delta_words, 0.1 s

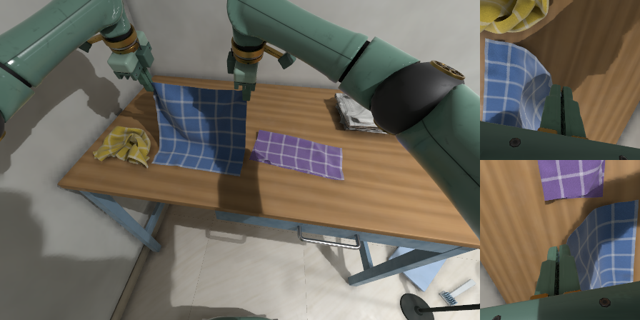R 18 289 470, 1 96 27, -15 27 -95, 2. L -255 286 511, 2 96 28, 15 -28 95, 2. Base. Head 0 50. Camera 1284, 0 77 64, 100 0 0

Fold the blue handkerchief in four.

R right 1 down 19 away 11 tipaway 1 close 2 L left 2 down 17 away 14 tipaway 2 tipright 1 close 2 B500500500
